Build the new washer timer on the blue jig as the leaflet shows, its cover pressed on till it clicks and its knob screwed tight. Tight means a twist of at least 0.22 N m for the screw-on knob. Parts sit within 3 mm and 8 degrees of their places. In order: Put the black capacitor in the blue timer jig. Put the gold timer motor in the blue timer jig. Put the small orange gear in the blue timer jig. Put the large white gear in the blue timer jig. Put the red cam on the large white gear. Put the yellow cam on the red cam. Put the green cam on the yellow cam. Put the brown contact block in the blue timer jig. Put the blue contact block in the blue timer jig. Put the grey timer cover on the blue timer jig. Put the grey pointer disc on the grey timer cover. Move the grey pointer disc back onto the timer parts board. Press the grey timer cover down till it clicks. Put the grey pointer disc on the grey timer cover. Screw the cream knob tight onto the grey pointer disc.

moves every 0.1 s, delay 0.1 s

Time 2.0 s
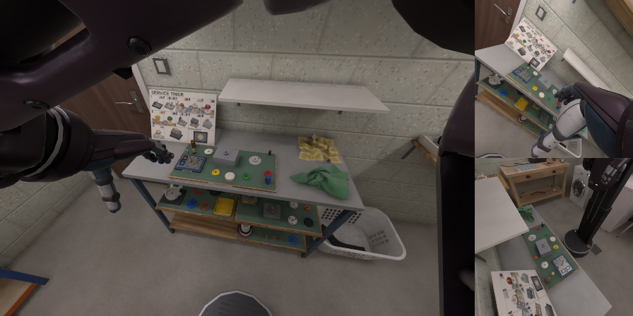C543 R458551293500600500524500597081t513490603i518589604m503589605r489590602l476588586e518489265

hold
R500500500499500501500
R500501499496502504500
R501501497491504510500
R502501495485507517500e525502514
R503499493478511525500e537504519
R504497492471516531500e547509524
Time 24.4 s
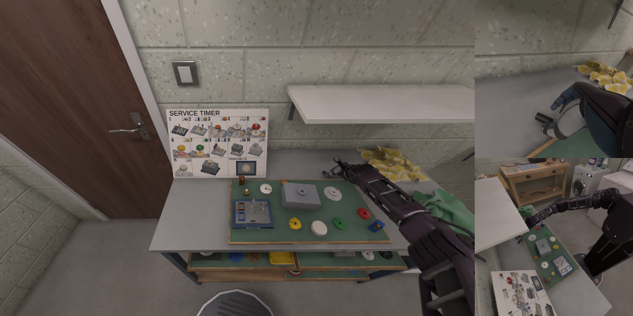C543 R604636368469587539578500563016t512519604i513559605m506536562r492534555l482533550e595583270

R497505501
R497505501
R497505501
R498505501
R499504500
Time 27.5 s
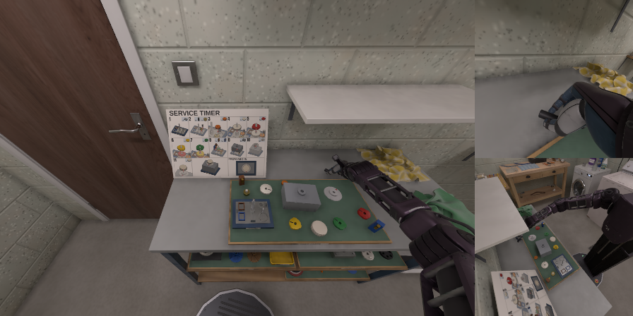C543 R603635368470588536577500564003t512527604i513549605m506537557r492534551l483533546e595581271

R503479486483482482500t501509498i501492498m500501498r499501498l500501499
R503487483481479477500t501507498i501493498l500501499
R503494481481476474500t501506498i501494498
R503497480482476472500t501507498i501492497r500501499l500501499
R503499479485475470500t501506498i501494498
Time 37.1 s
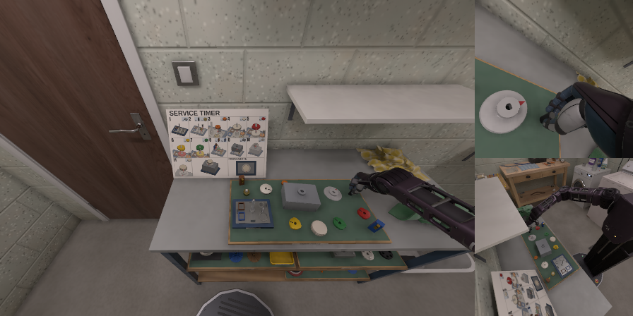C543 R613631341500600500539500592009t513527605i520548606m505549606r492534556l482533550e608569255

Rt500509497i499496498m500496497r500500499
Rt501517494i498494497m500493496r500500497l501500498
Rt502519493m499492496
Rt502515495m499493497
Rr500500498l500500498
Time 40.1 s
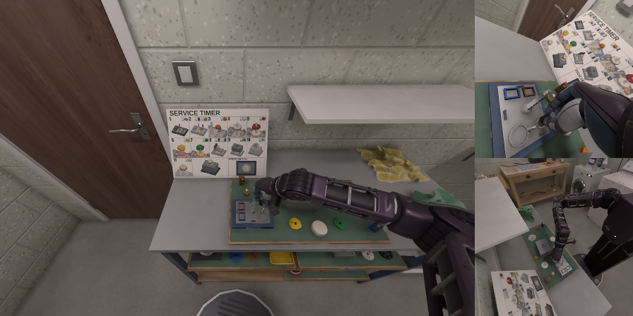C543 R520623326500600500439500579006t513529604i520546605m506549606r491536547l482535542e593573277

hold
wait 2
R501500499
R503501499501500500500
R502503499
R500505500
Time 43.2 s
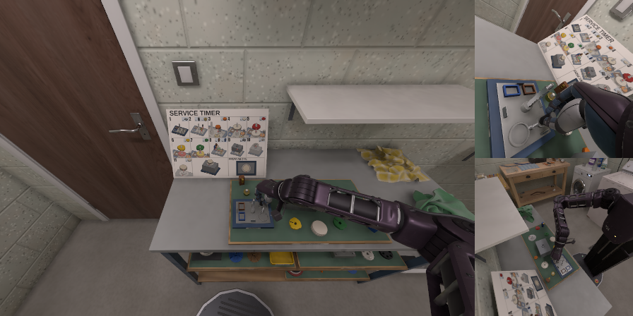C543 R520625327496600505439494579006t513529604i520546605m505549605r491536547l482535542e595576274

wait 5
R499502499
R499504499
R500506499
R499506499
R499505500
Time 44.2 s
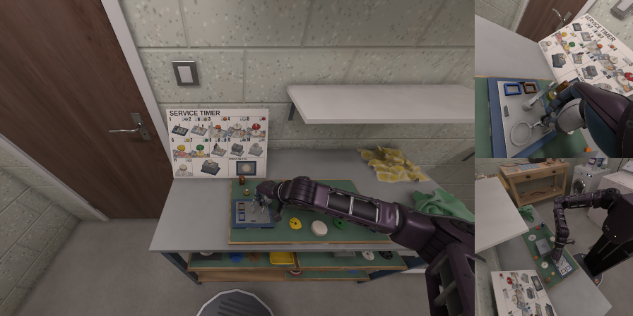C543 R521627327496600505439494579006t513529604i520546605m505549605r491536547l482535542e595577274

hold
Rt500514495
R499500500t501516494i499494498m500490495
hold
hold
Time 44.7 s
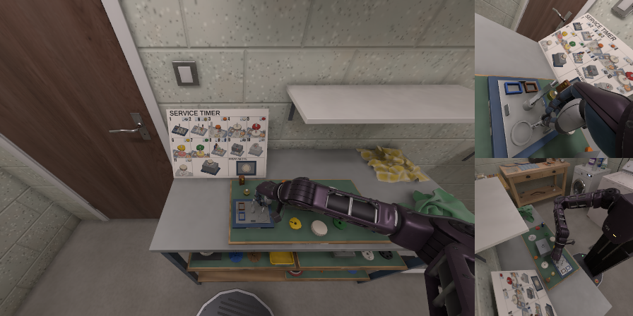C543 R521628327496600505439494579005t513529604i520546605m505549605r491536547l482535542e595578274

hold
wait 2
Rt500511497i499496499m499493497
R499499499t500503499i500499499m500498499
Rt500498500i500502500m500501500
Rt500497500i500504500m500504500
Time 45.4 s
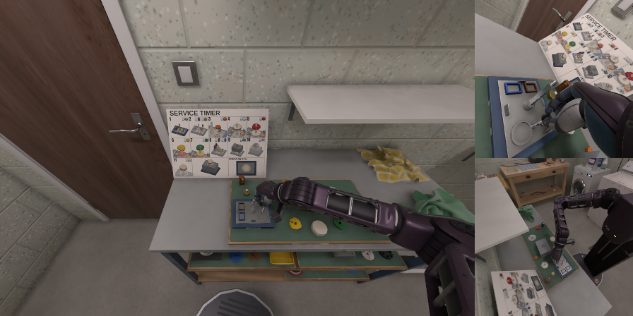C543 R521628327496600505439494579006t513529605i520546605m505549605r491536547l482535542e595578274

Rt500494500i501509500m500506500r500500501l500500501
R499498500t500491500i501512500m500509500r500499503l500499503
R499493500t500495500i499509500m500506500r500497504l501498503
R498486501500501499500i499504500m500503500r500499505l500499503
R494475505500505499500r500499503
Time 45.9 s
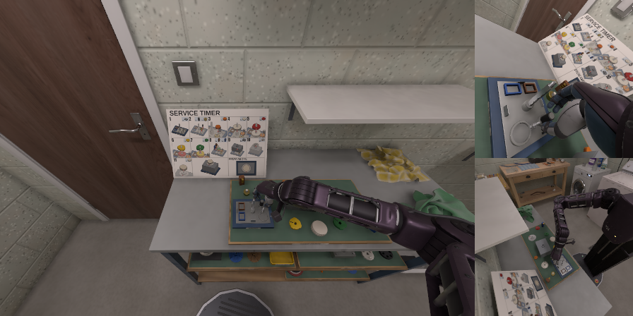C543 R521626327496600505439494579025t513520605i520558605m505558606r492534550l482534545e595577273

R488467511499511499500l500500502
R479470522499522500500r500500502
R472480531498532499500e459492540
R469491533498543499500r500500502l500500501e447480547
R473497528498551499500r500500502l500500501e440459548
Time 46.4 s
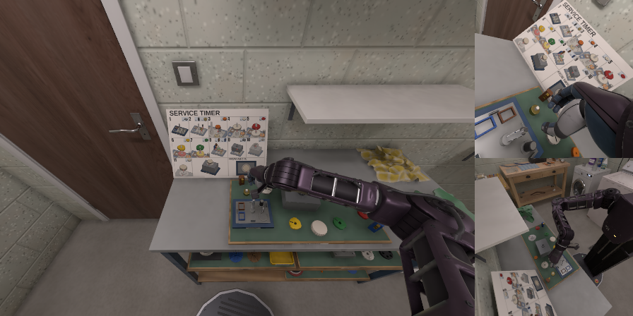C543 R514615334498600504461496592025t513520605i520558605m505558606r492534553l482533547e586573284

R481499517498555499500l500500501e437435542
R491500508499555499500l500500501
R499505503500550499500l500500501e436431519
R502513501500544500500e442460511
R501524500500532500500e460491506
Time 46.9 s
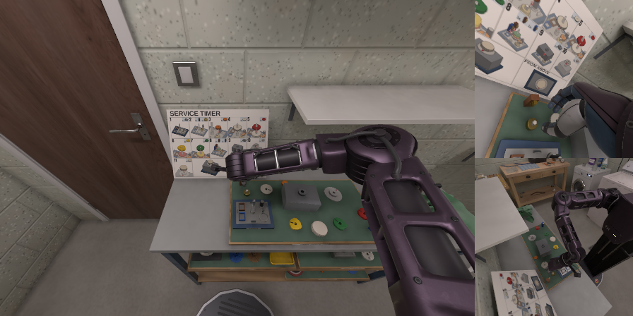C543 R508616342501600500549499587025t513520605i520558605m505558606r492534555l482533549e558547301

R500531500499520500500e474513505
R500529499499509500500e488519503
R500521499e495517502
R500511499e499511501
hold
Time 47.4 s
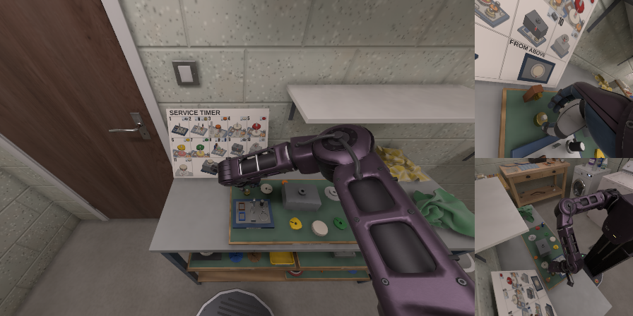C544 R508628342500600499569500573025t513520605i520558605m505558606r492534555l482533549e546549303

hold
hold
Rt500494500i500506500m500505500
R499500499t500491500i500509500m500509500
hold
hold
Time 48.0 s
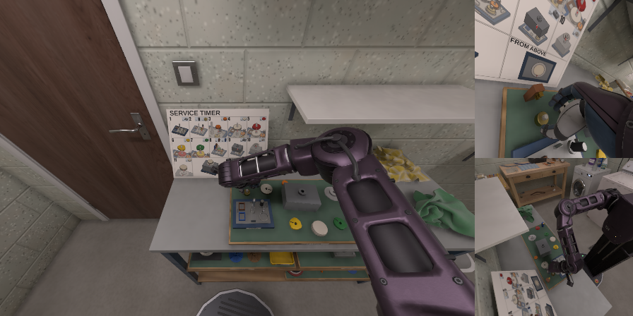C543 R508628342500600499569500573037t513515605i520564605m505564606r492534555l482533549e546550304

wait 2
R500500499
R500503500
R501506501501500500500
R501512501e501514501
R501516501
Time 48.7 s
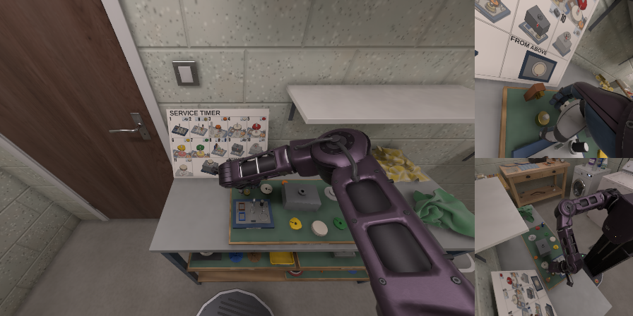C543 R508630342500600499569500573043t512512605i520567605m505567606r492534555l482533549e546551304

R500515500
R499509500
hold
hold
hold
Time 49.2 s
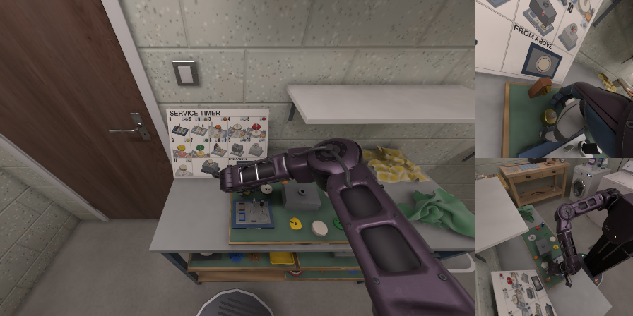C543 R508635343500600500569500573043t512512605i520567605m505567606r492534555l482533549e546556304

Rt500507500i500495500m500494500l501499501
hold
Ri500495500m500494500
R500500499t500505500i500495500m500494500
Rt500504500i500495500m500494500
Rt500504500i500495500m500494500
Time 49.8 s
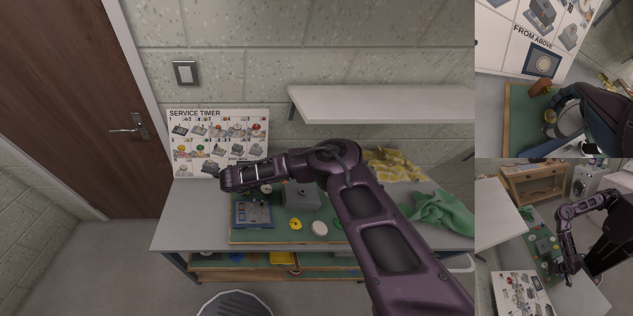C543 R508635343500600500569500573031t513518605i520562605m505561606r492534555l482532550e546556304

Rt500505500i500495500m500494500
Rt500500499i500495500m500494500
Ri500495500m500499499
Rt500506499i499499500m500496499
Rt501516497i499497499m499494498r500500498l500501498
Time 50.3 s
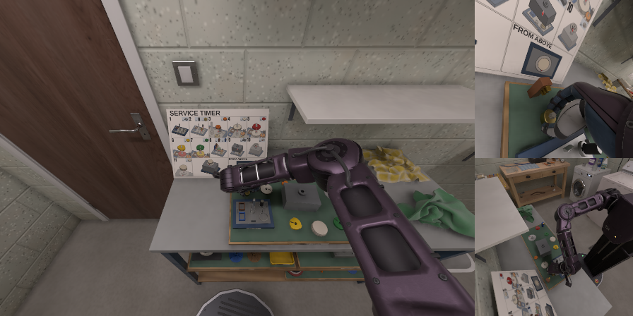C543 R508635343500600500569500573022t513519604i520554606m506554606r492534555l482532550e546556304

Rt502523494i499494498m499491497l500500498
Rt501517495i499494498m499492496r500500497l501500498
R499499499m500491496l501500498
R499494499t501515496r500500498
R499488499i499493498r500500498l500500498
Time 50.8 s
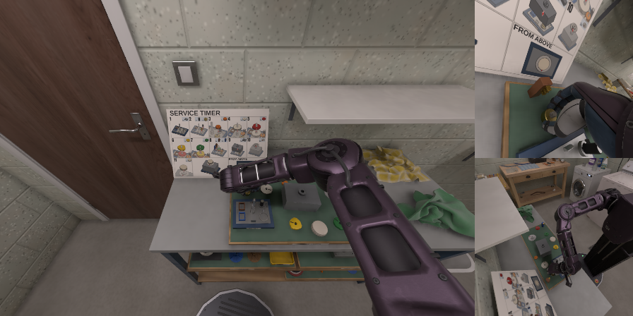C543 R508635343500600500569500573019t513523604i520555605m505554606r492534553l483533548e546556304

R500476499
R500466499t500515496r500500498l500500498e501470499
R501456496500501500500e501458497
R504452490500503500500r500500498l500501498e500451494
R509452480500506500500t501517495i499493498m500490496r500501498e504447489
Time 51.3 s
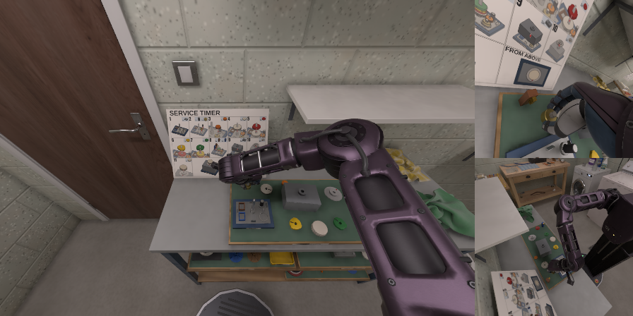C544 R508623342500600500569500573019t513523605i520554605m505554606r492534550l482533545e547545303

R514457470500508500500t501519494i499492497m500489495e502443484
R520467460499511500500t501521493i499491497m500488495l500501499e499442480
R524478453499513500500r500501499e496447478
R524491455499513499500e498465484
R520503461499511499500l500501499e502485492
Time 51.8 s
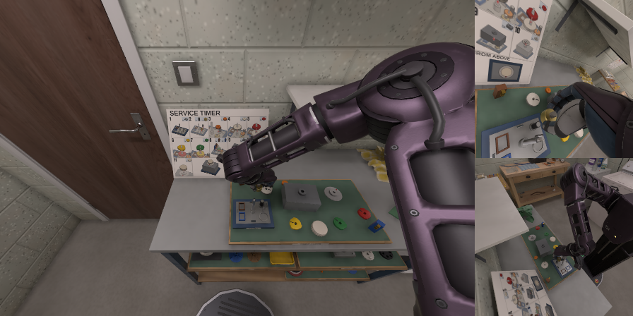C543 R517605326500600501579500561019t513523605i521554605m506554606r492535548l482535543e547520296

R514517474499507499500e501504502
R508527484499504500500r499501499e502520510
R503534493t501518494i498493498m499490496e503532515
R501537497t501515496i498494499m499491497e503536515
R500537499e503540514
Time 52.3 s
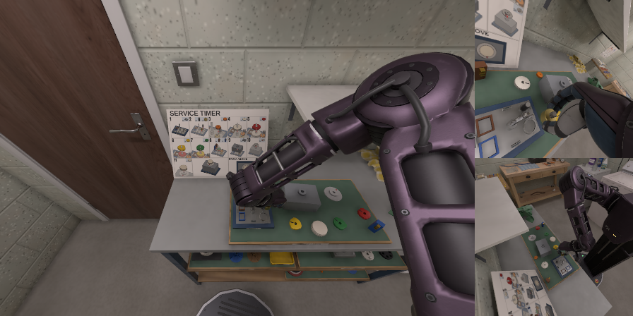C543 R522615316500600500585500553019t513523604i520554605m506554606r491536547l482535542e548522297

R499533499t501516495i499493498m499491496e504537511
R499524499t501515496e503530508
R499516499e501517504
R499508499i499494498
R499504499
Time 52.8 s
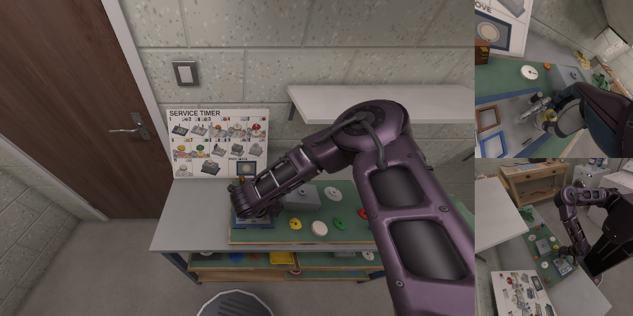C543 R522627316500600500585500553019t513522605i520554605m505554606r491536547l482535542e550536301

hold
hold
R498501499500501499500
R496502499500501498500
R496504499
R497504499
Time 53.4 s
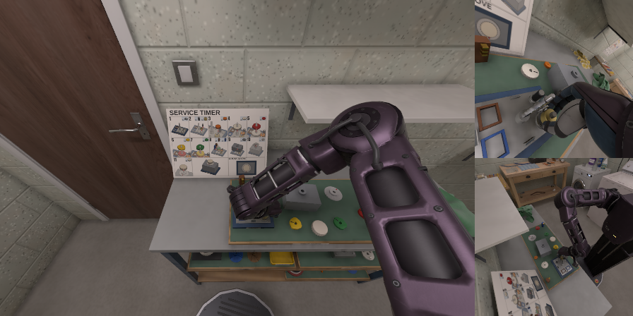C543 R522628316501600500585499553019t513522605i520554605m505554606r491536547l482535542e548538302

R499506499
R499505499
hold
Rt501516495i499493498
hold
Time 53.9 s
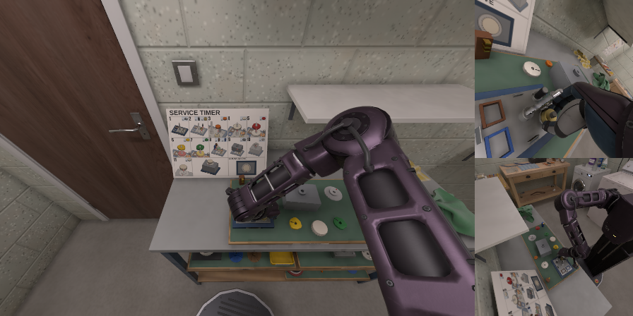C543 R521631316502600500585499553019t513523605i520554605m505554606r491536547l482535542e547540302

hold
Rt500510498i499496499m500494498
Rt500501500i500499500m500499500
Rt500498500i500502500m500502500
Rt500496500i500504500m500504500
Rt500493500i500507500m500508500r500499501l500499501
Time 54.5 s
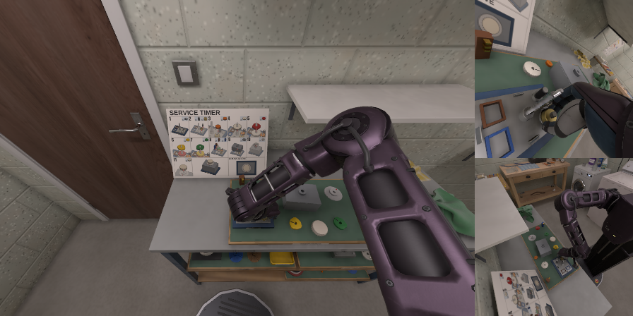C543 R521631316502600500585499553022t512522605i520556605m505556606r491536547l482535542e547540302

R499498499i500507500m500507499l501498502
R500494500t500497500i500504500m500504499r500499505l500499503
R500487500r500499504l501498504
R502475503500503500500l500499505e504478495
R506464508500506501500r500498503e503464490
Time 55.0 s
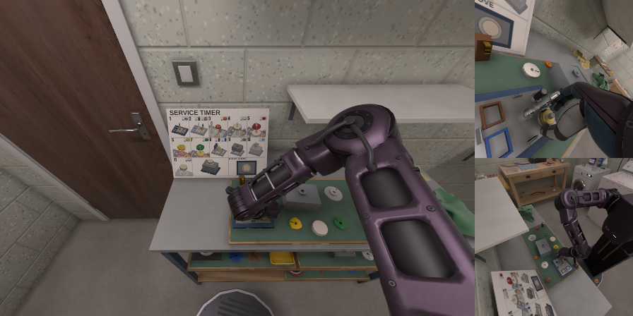C543 R521628316502600500585499553035t512516605i520563605m505563605r491534551l482534545e548538302

R513461519501507501500r500499503e507459487
R520465529501506501500r500500502l501500502e515468486
R529477541500504501500r500500501e522485490
R536488550r500501501
R540498556
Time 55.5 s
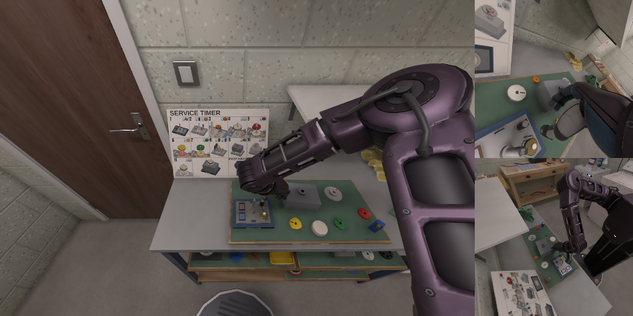C543 R527614324500600501589499545035t512516605i520563605m505563605r491533554l482533550e553524297

R539505555r500501501
R534516548r500500501
R528526538501500499500e509536508
R519534526e507541508
R511536516e506541506
